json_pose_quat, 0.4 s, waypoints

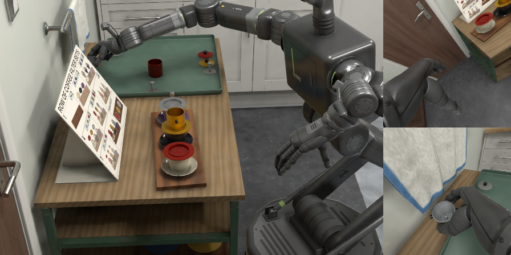R 667 -637 87, 70 -6 -71, -9 -100 1, 52, tips 15 9 124, 24 76 125, 6 77 125, -10 43 56, -22 42 51. L 353 418 243, 0 0 -100, -94 34 0, 96, tips 15 12 123, 21 -106 124, 4 -106 125, -13 -107 122, -28 -104 102. Base. Camera 979 1368 1099, -28 -78 -56, -94 35 -2
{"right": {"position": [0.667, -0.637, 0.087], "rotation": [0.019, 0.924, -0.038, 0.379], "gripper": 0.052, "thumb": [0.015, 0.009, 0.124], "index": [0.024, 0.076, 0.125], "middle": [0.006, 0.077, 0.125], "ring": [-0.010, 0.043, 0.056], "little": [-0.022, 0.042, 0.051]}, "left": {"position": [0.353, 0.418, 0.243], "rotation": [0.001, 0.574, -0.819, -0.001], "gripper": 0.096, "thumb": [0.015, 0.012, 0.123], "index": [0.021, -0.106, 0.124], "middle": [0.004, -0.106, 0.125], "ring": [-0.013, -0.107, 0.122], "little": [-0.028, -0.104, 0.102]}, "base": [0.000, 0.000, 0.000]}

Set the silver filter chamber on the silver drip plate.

{"right": {"position": [0.597, -0.517, 0.128], "rotation": [-0.063, 0.912, 0.151, 0.375], "gripper": 0.037, "thumb": [0.016, 0.022, 0.124], "index": [0.023, 0.068, 0.124], "middle": [0.006, 0.070, 0.124], "ring": [-0.010, 0.042, 0.056], "little": [-0.021, 0.042, 0.051]}, "left": {"rotation": [0.001, 0.574, -0.819, 0.000]}}
